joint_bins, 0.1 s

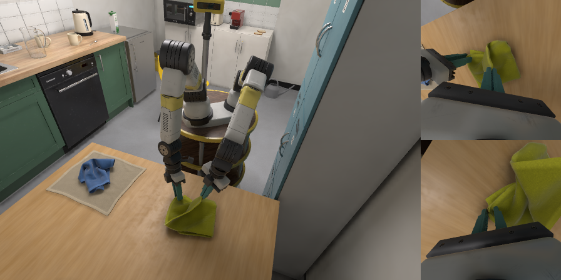R joints 27 38 -16 132 112 14 -67, 434 -376 23, 25 4 -97, 96 12 26, 18. L joints -34 60 8 72 2 53 -34, 548 -302 134, -15 -21 -97, 93 29 -21, 2. Camera 1045 -583 873, -68 39 -62, 44 90 8

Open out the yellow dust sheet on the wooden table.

130 127 131 127 124 125 132 21 128 128 128 128 128 128 128 1
